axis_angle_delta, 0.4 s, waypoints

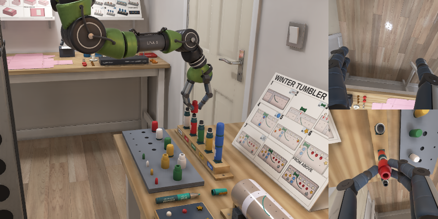R 547 -142 132, -9 1 -100, -99 7 9, 16, tips 0 -16 144, 12 17 146, -12 17 146. L 253 741 238, 0 0 -100, -100 0 0, 126, tips 0 75 145, 12 -74 147, -12 -74 147. Base. Camera 22 -1178 519, 34 88 -33, 93 -36 2

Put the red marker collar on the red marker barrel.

right position: 0.0 0.0 -0.2; rotation: 0.19 -0.98 0.01 0.2; gripper: 0.1; thumb: 0.0 1.0 -0.3; index: 0.0 -1.0 -0.4; middle: 0.0 -1.0 -0.3
left position: 0.0 0.0 0.0; rotation: 1.00 -0.06 0.04 0.1
base: 0.0 0.0 0.0
